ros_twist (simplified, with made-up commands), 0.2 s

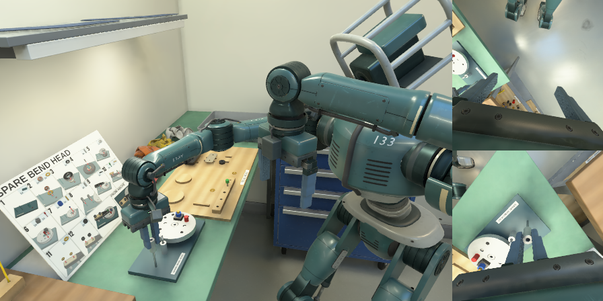R 626 -215 103, 0 0 -100, 97 24 0, 16. L 414 47 327, 0 0 -100, 0 100 0, 110. Base. Camera 779 442 662, -46 -78 -43, -85 53 -4

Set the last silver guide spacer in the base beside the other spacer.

right_twist: {linear: {x: 0.000, y: 0.001, z: -0.024}, angular: {x: 0.00, y: 0.00, z: 0.00}}
right_gripper: {position: 0.000}
left_twist: {linear: {x: 0.000, y: 0.000, z: 0.000}, angular: {x: 0.00, y: 0.00, z: 0.00}}
left_gripper: {position: 0.110}
cmd_vel: {linear: {x: 0.000, y: 0.000}, angular: {z: 0.00}}
